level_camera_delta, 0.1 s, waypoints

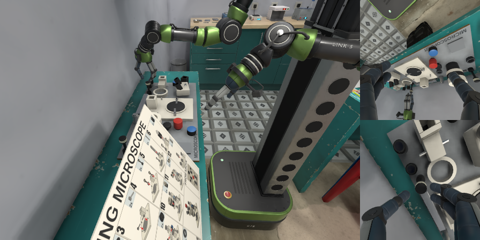R -187 385 868, 0 100 0, 92 0 -39, 37, tips 0 -28 146, 12 27 146, -12 27 146. L 132 317 522, -37 87 34, -68 0 -74, 109, tips 0 64 145, 12 -62 147, -12 -62 147. Base. Camera 1279, -1 62 79, 100 2 0

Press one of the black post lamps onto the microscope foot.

R499524499500501501499t500500500i500500500m500500500 L500500500500501500501t500500500i500500500m500500500 B500500500
